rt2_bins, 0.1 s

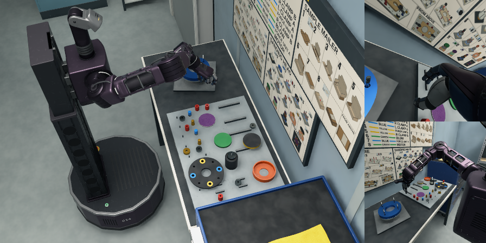R 527 -73 122, 0 0 -100, 86 -52 0, 43, tips 13 12 104, 20 68 105, 5 67 105, -8 33 55, -18 33 50. Base. Camera 129 -1400 1577, 12 61 -78, 96 -28 -7

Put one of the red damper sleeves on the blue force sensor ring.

0 124 117 123 128 128 121 123 128 128 128 128 128 128 128 128 128 128 128 128 128 128 128 128 128 128
